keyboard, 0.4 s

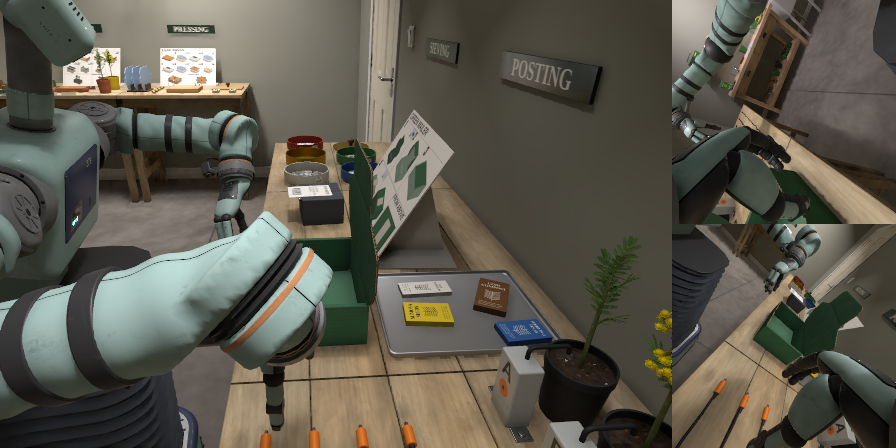R -42 321 309, 0 100 0, 16 0 99, 75, tips 13 -4 104, 18 83 105, 3 83 105. L -167 369 667, 25 97 -4, 16 0 99, 39, tips 12 -13 104, 18 -66 105, 4 -65 105. Base. Camera 1318, 0 44 90, 100 -1 0

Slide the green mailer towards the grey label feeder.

R> d1 r1 w1 L> w1 B 89 -12 10.8
